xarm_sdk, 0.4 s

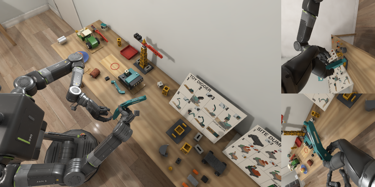R 562 115 286, -46 84 -29, 59 5 -80, 28, tips 16 25 124, 24 68 125, 6 68 125, -10 43 56, -22 42 51. L 481 95 257, 81 15 -57, -28 95 -14, 40, tips 15 -19 124, 24 -75 125, 6 -74 125, -10 -40 66, -21 -39 60. Base. Camera 653 -273 1138, 2 49 -87, 100 -3 0
right.set_servo_cartesian([562.3, 115.2, 285.7, -109.7, -31.3, 39.1])
right.set_gripper_position(244)
right.move_thumb(15.7, 25.5, 124.1)
right.move_index(24.1, 68.4, 125.4)
right.move_middle(6.4, 67.7, 125.4)
right.move_ring(-10.1, 43.1, 55.7)
right.move_little(-21.8, 41.7, 51.1)
left.set_servo_cartesian([481.1, 95.3, 257.2, -165.9, 53.8, -152.3])
left.set_gripper_position(356)
left.move_thumb(15.1, -19.3, 124.1)
left.move_index(24.1, -74.6, 125.1)
left.move_middle(6.4, -74.3, 125.2)
left.move_ring(-10.1, -40.2, 66.2)
left.move_little(-21.1, -39.2, 59.9)
base.move(0.0, 0.0, 0.0)

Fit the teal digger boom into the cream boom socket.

right.set_servo_cartesian([561.4, 113.7, 286.7, -109.7, -31.3, 39.1])
right.set_gripper_position(110)
right.move_thumb(15.9, 39.0, 120.9)
right.move_index(23.5, 62.4, 124.1)
right.move_middle(5.7, 59.7, 123.0)
right.move_ring(-10.3, 43.4, 55.5)
right.move_little(-21.4, 41.7, 51.1)
left.set_servo_cartesian([487.9, 95.4, 252.6, -166.6, 52.8, -153.0])
left.set_gripper_position(357)
left.move_thumb(15.3, -19.6, 124.2)
left.move_middle(6.3, -74.6, 124.9)
left.move_ring(-10.2, -40.3, 66.4)
left.move_little(-21.5, -39.3, 60.1)
base.move(0.2, 0.5, 0.0)
